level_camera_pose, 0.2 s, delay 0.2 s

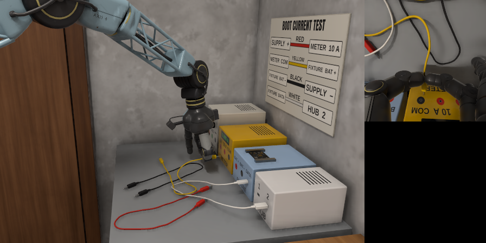R 73 407 963, 17 98 4, -20 0 98, 0, tips 0 -13 159, 30 95 176, 0 9 160, -30 94 177. Camera 1261, 0 28 96, 100 0 0
R518602491517598504480500598000t500500500i500500500m500500500r500500500

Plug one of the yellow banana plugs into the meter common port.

R519602490517599504482500598000t500505497i500499500m500493496
